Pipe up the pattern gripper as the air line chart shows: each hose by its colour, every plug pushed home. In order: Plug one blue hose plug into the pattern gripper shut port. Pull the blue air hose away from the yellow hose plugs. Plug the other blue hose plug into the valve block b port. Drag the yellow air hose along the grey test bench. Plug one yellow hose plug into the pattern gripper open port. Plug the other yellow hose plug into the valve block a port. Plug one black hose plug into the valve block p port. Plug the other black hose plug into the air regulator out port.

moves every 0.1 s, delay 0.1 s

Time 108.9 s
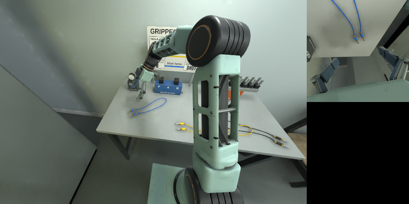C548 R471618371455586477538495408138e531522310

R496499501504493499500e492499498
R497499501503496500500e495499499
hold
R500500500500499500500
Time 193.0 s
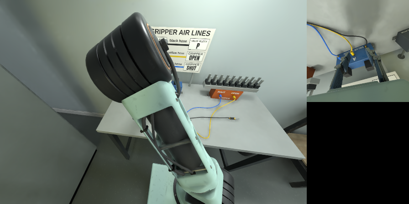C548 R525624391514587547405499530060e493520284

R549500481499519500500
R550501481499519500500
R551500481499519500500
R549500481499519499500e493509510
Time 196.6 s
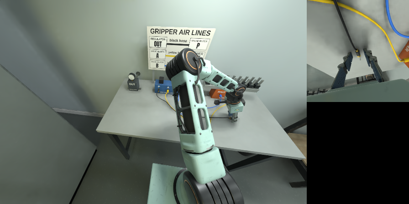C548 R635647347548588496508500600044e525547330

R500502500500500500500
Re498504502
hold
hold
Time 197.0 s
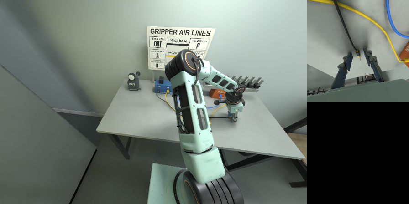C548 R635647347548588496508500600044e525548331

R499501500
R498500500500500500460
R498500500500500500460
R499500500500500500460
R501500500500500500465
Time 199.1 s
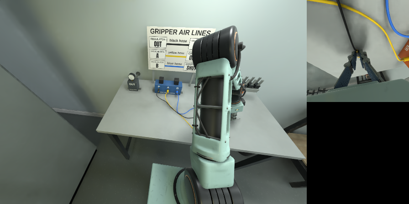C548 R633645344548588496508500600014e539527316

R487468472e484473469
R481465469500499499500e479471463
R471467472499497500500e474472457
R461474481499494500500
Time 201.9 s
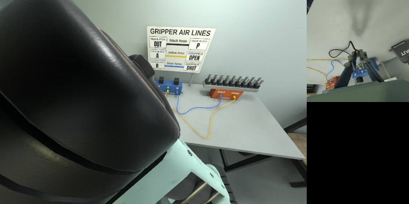C548 R484625361526588541415501552014e487517260

R446498512500487501500
R446499513500487501500
R447500515501487501500
R453502520501488501500
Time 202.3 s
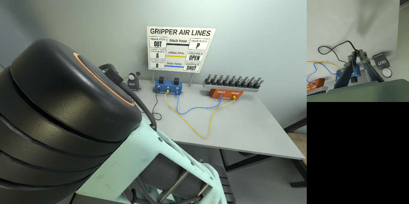C548 R460624367517588545406501535014e481523264

R465505526500490501500
R479509532500491501500
R491511536501493501500
R499512536501495501500
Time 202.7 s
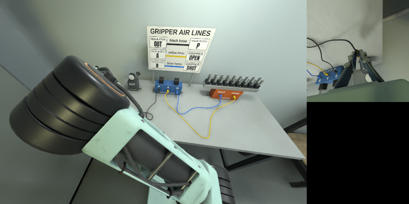C548 R449628380512588546403501522014e477529276

R503512536501496501500
R505513537501496501500
R506513537501496501500
R506512534501497501500
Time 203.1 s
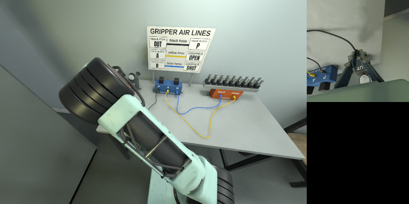C548 R451634396508588547401501516014e477536289

R504510527501497501500
R503507518
hold
R501500501
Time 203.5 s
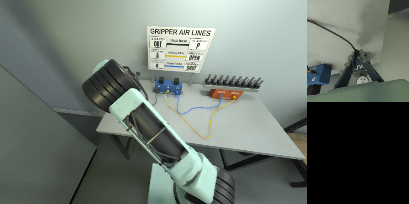C548 R452638404506588548401500514014e478540296

hold
R500500500
R502500501
R505501504499500500500
R508502507
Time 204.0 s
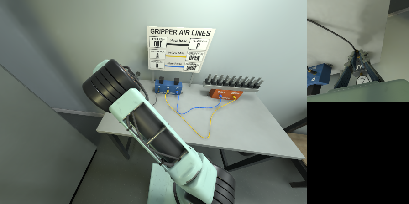C548 R453638404506588548401500514014e478540297

R508503507499499500500
R506502507499499500500
R504500507
R503500507
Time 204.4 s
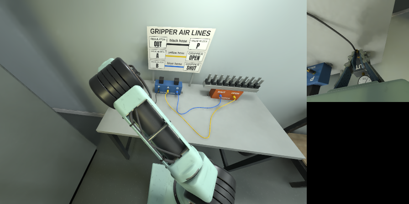C548 R455639407506588546401500513014e480540300

R501500507
R501499506
hold
hold
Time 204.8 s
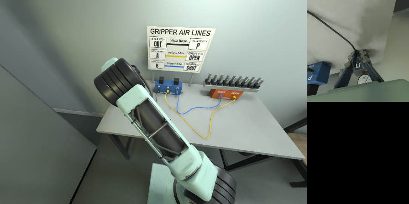C548 R456639410506589546401500513014e481541301

R500500504
R501500508
R501500510
R501500512
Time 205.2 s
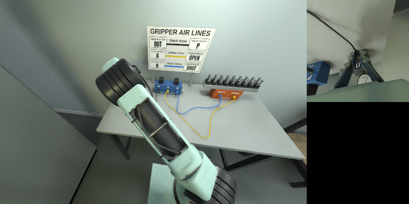C548 R456639411506589546401500513014e481543304

hold
hold
hold
R501499510
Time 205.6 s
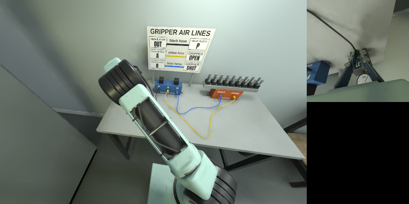C548 R456639412507589545401501513014e481543304

R502499514
R502500514
hold
hold
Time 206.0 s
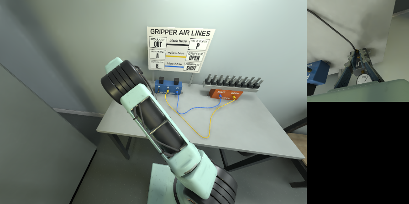C547 R456639413507590544401501513014e482544306

R502500517
R503500522
R502500518
hold
hold
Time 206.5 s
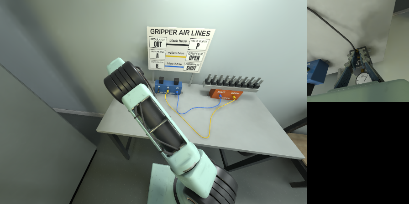C548 R457639416507590543401501513013e482546308

R500500508
R500500505
R499500501
R499500499
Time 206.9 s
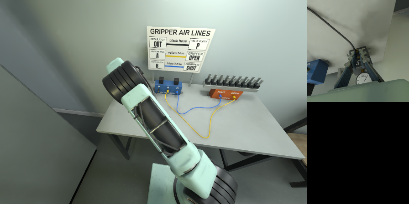C548 R457639415506589545401500513014e482545306

R499500499
hold
hold
R499500500500500500513
hold
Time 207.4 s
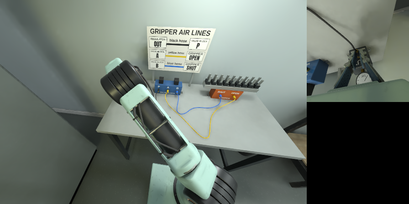C548 R457639415506588546401500513014e481545305

hold
R501499499
R500491495
R499482488
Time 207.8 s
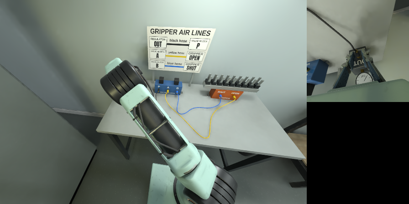C548 R457638414506588546401500513027e482543304

R497473480
R497466473
R496464469
R496464467
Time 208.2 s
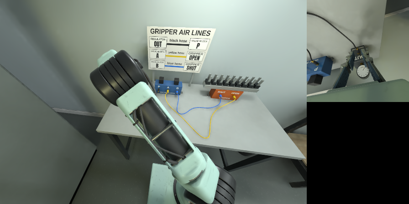C548 R455624403506588547401500513027e484532294

R496467468e505478470
R497471471e505482473
R497478477
R498485485
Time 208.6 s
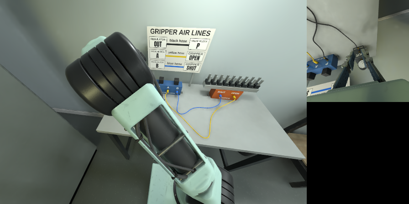C548 R453611391506588547401500513027e486524282

R499493492
hold
hold
hold
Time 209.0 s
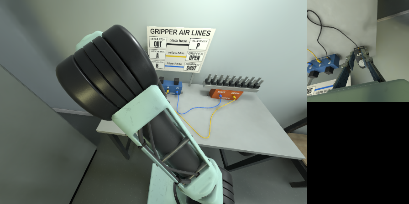C548 R453609389506588547401500513027e487522280

hold
hold
hold
hold
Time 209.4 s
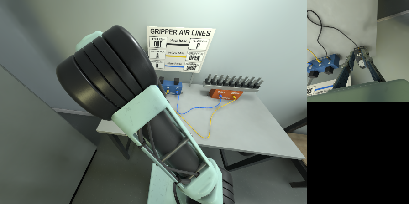C548 R453609389506588546401500513027e487523281

hold
hold
hold
hold
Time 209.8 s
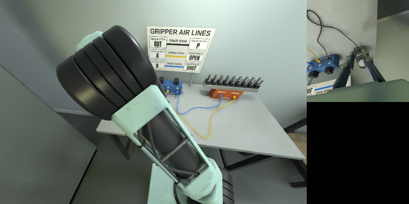C548 R453609389506588546401500513027e487523281

done
